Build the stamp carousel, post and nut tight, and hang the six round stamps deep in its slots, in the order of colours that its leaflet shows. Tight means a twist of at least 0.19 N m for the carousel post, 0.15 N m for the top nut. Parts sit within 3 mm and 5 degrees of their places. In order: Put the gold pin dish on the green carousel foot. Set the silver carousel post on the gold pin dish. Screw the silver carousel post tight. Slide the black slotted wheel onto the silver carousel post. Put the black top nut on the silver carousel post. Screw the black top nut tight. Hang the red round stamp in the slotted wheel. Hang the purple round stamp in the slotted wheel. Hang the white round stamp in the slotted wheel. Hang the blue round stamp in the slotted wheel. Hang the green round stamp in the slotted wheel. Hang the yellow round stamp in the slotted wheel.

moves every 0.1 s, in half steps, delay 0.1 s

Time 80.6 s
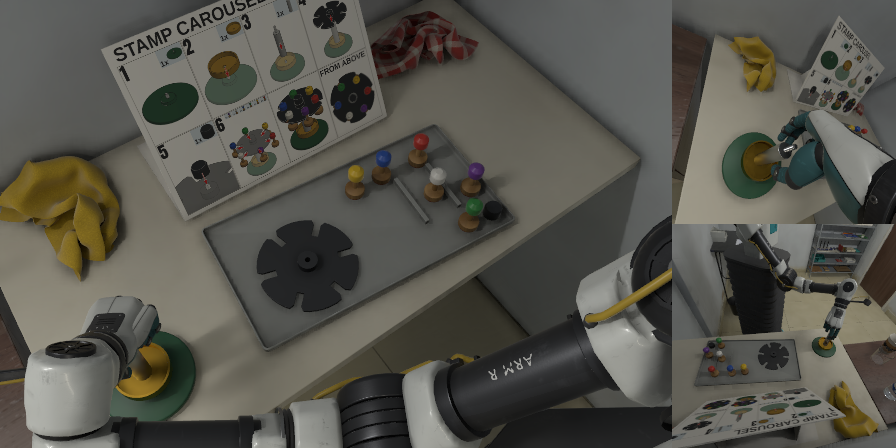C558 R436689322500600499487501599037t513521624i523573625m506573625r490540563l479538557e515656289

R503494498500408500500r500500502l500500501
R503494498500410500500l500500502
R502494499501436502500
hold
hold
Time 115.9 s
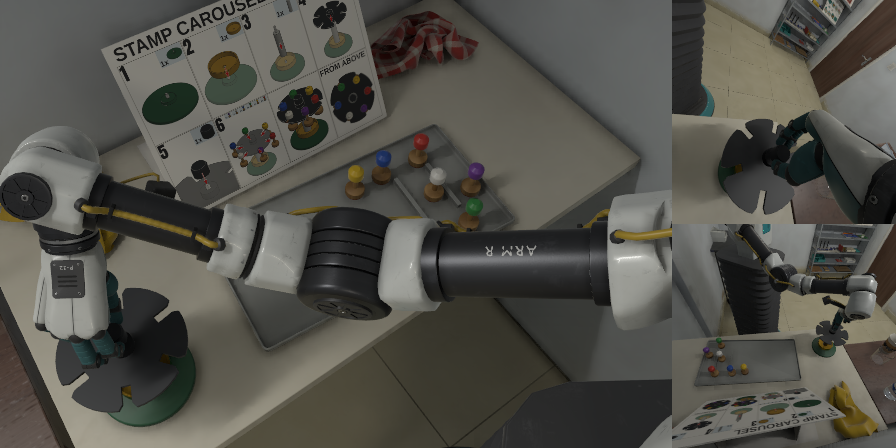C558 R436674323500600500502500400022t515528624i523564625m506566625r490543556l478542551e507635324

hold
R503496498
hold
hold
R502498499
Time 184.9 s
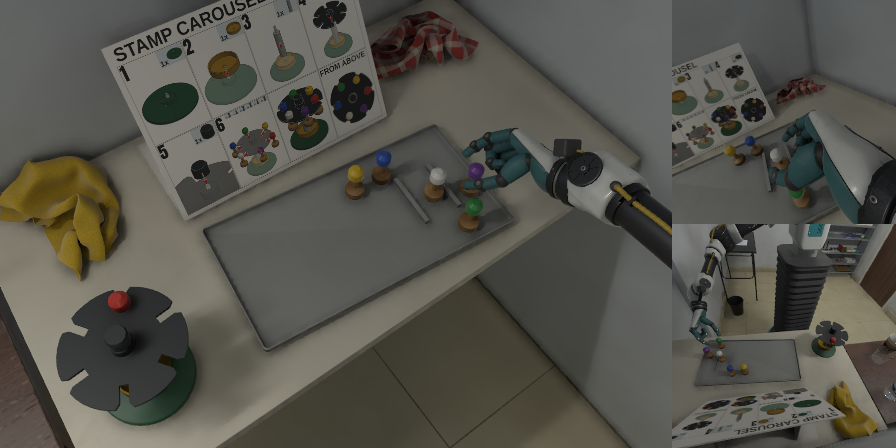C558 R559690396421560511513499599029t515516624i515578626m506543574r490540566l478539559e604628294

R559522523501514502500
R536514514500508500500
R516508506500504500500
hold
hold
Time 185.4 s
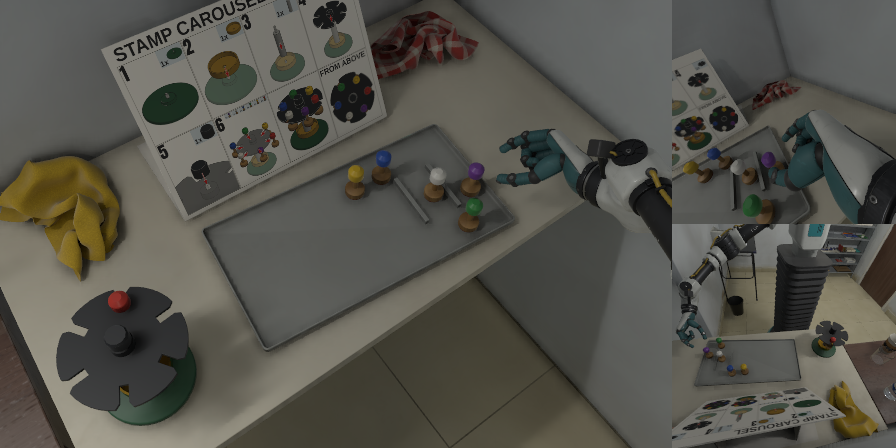C558 R573696403421559519523500597029t515517624i515578626m506543574r490540566l478539559e597633298

hold
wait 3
R496492498
hold
hold
hold
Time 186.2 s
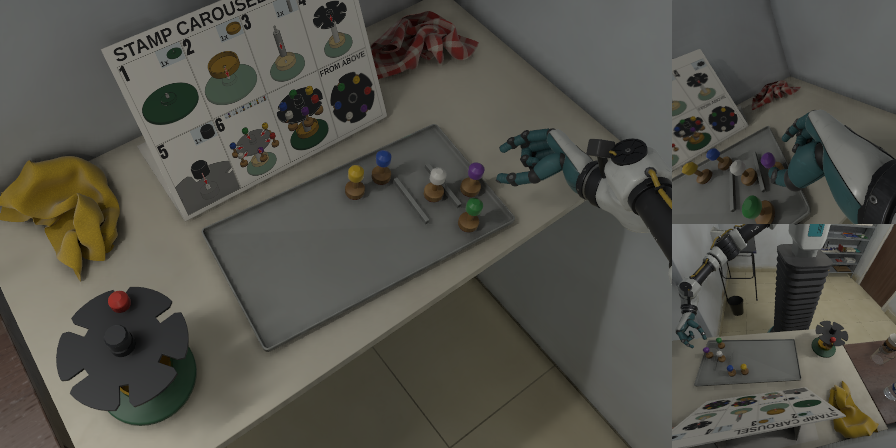C558 R573696403421559519523500597029t515517624i515578626m506543574r490540566l478539559e596633298

R483508497
R468520500500502500500
R457526505
R458524506
R467518505
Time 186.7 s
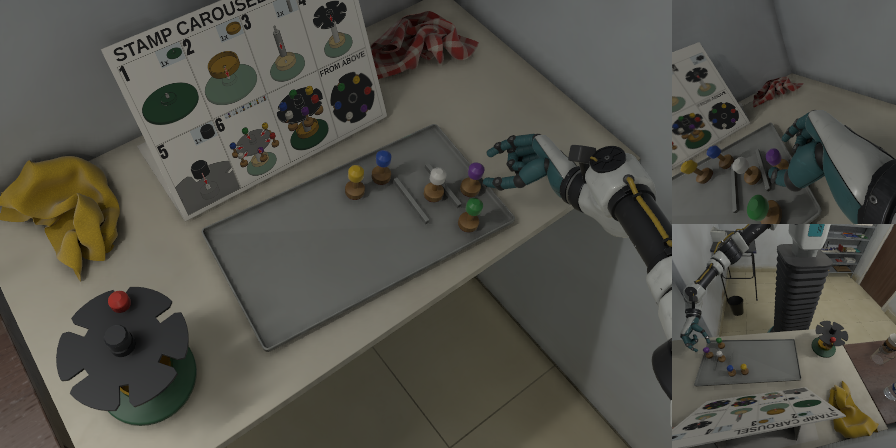C558 R568701404421559520524500597029t515517624i515578626m506543574r490540566l478539559e593637298

R477510501
R487502499
R492498496
R497496495
hold
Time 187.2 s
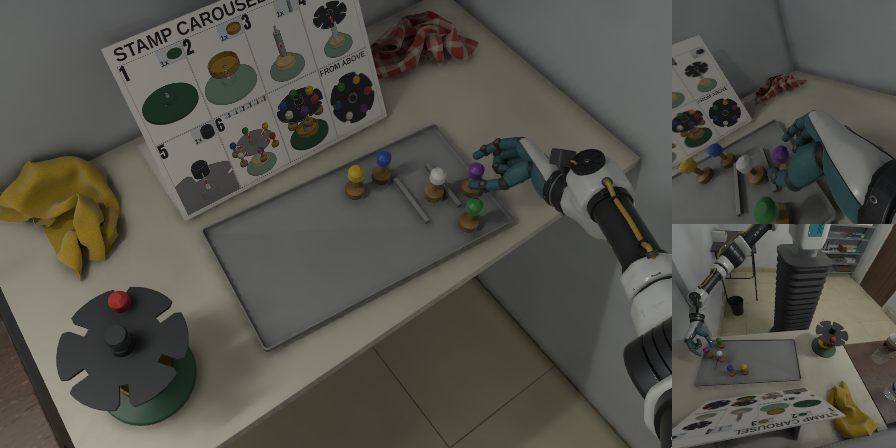C558 R564704405421559520524500597029t515516624i515578626m506543574r490540566l478539559e588640300

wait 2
R498494494t500512500i500488500
R500494493
Rt500511500i501486500
R499496496t500508500i501493500
Rt500498500i500497499
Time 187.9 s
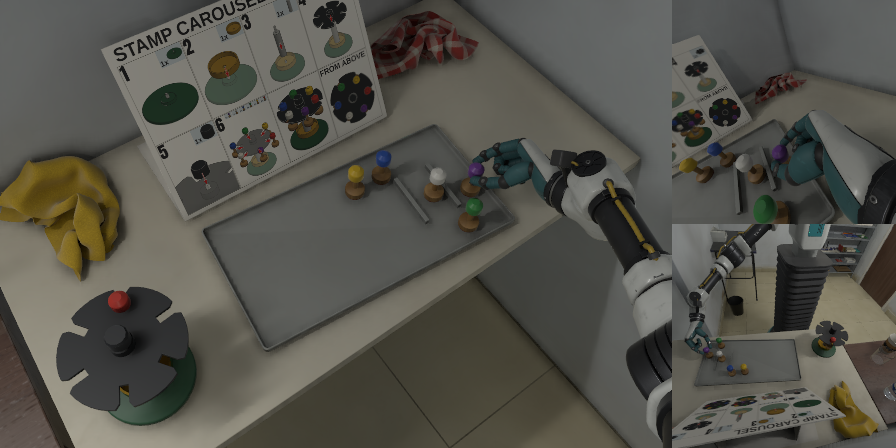C558 R564704405421559520524500597014t515527624i515567626m506543574r490540566l478539559e588640299

Rt500504498i501492497r500500499
Rt501511496i502486495m500500497r500500497l501500497
R498492497t501518495i502484495
R499484496m500500497r500500497
R499474496m500500497r500500497l501500498
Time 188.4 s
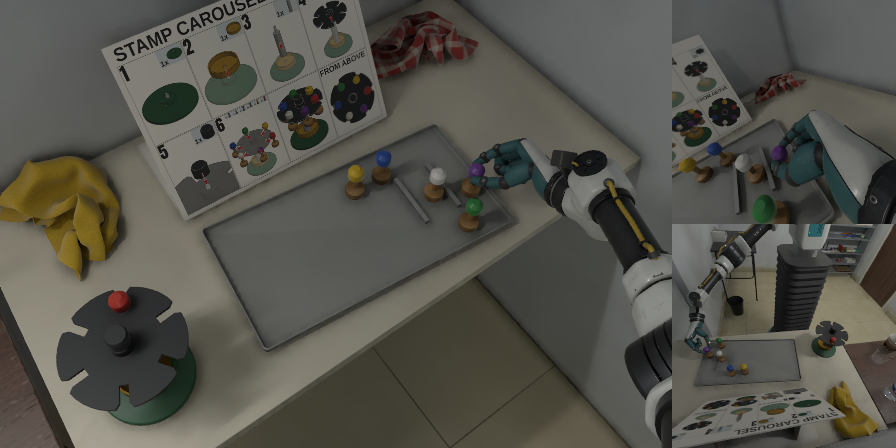C558 R564704405421559520524500597011t515527624i516563625m506544572r490540564l479539557e588640299

R499468496m500500497l501500498
R498464497m500500497r500500497l500500498
R497474495m500500497l500500498
R498484497m500500497r500501497l500500498
hold
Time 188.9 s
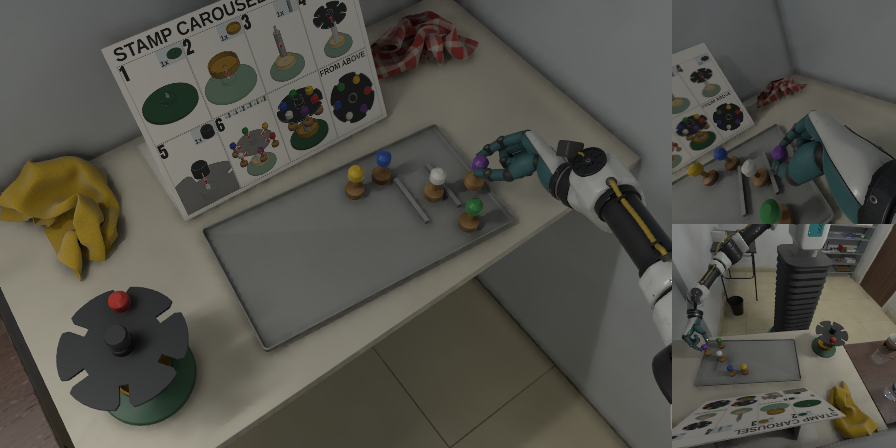C558 R565698404422559520524500597010t515528624i515563625m507544567r490540560l479539554e593638297

R496494498m500500497r500501498l500501498
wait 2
Rm500501499r499501499l500501499
hold
R498490497
R497470495t502516495r500502499l500501500
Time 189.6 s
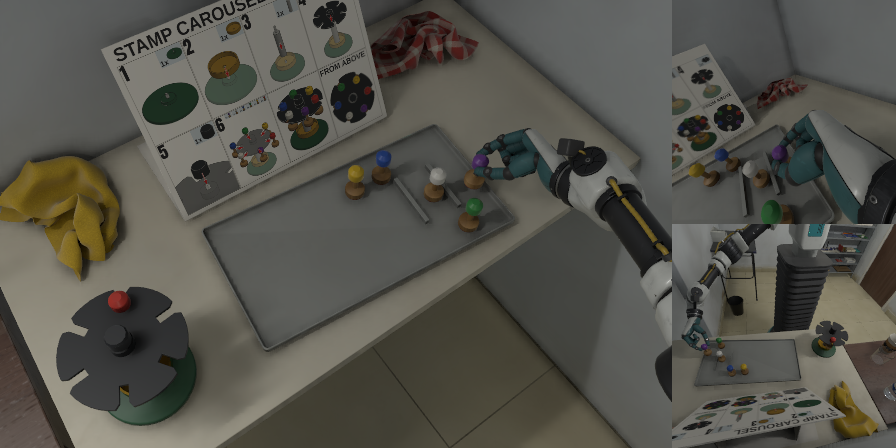C558 R565698405421559520524500597011t515528624i515563625m507545563r490542556l478541551e594637297

R494444494500498500500
R478420486500492500500
R454414475500486500500
R424432467500478500500
R405458463500472500500
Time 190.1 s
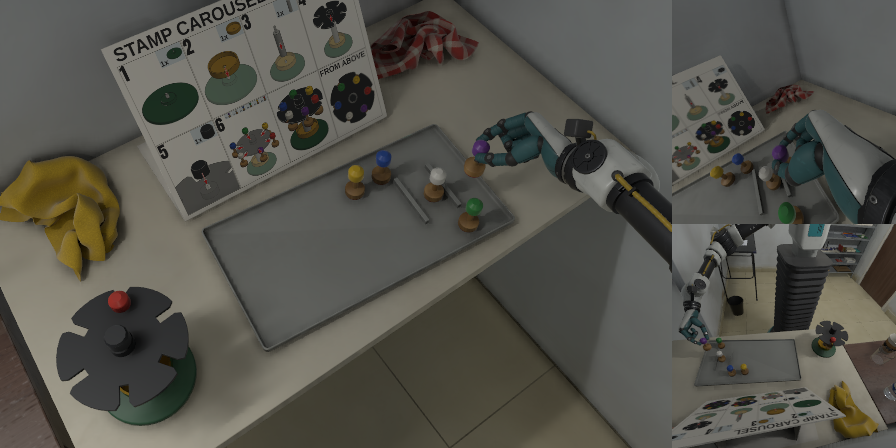C558 R561685402421559516520500598010t515529624i515563625m507545563r490543556l478542551e603628295

R394482461500470500500
R393492459500470500500
R394494453500474500500
R399492447500476500500
R400496442500478500500
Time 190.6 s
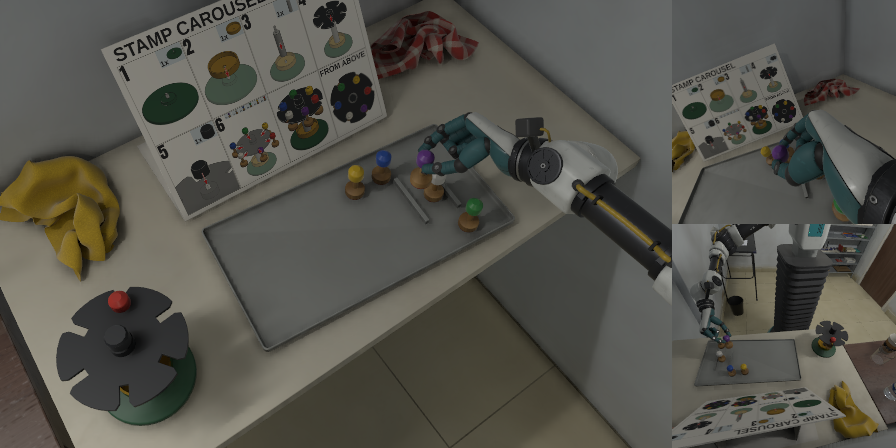C558 R536680392419559496495500600010t515529624i515563625m507545563r490543556l478542551e601631294

R400500437500482500500
R399500436500484500500
R400498435501486502500
R401496436501488502500
R401498436500488500500
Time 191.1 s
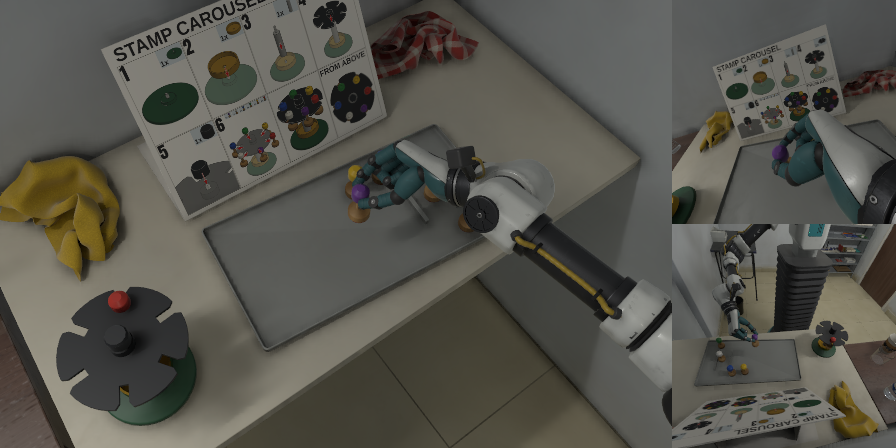C558 R514680378421559485481500598010t515529624i515563625m507545563r490543556l478542551e595644290

R404500440500486500500
R404500440500486500500
R405498438500488500500
R404496437500488500500
R404496437500486500500
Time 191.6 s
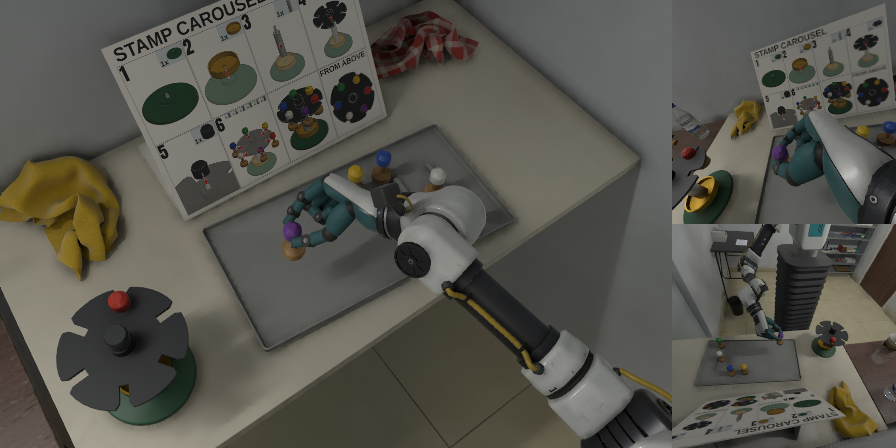C558 R487680361423559475469500595010t515529624i515563625m507545563r490543556l478542551e578660283

R401496436500486500500
R404496437500488500500
R408496439500488500500
R429496452500490500500
R449498467500492500500
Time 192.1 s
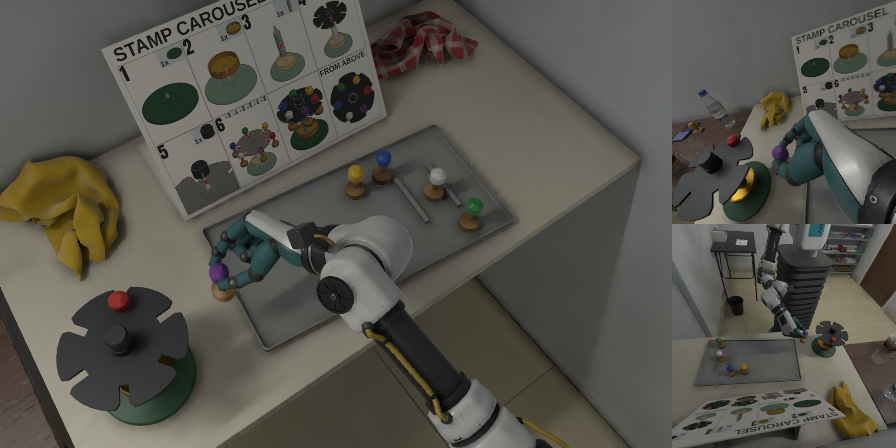C558 R466680347426559468460500592010t515529624i515563625m507545563r490543556l478542551e553671273

R473500482
R486498490
R495496496
hold
hold
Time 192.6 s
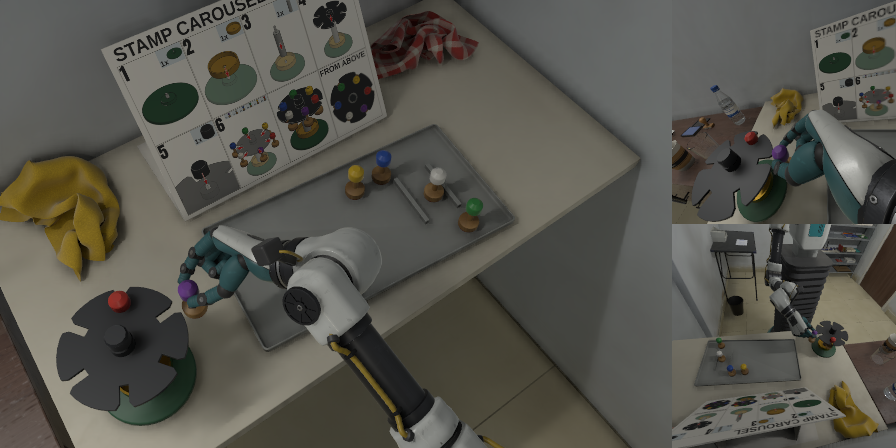C558 R456680340427559464456500590010t515529624i515563625m507545563r490543556l478542551e545673270

hold
hold
hold
R501500497
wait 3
R487496487
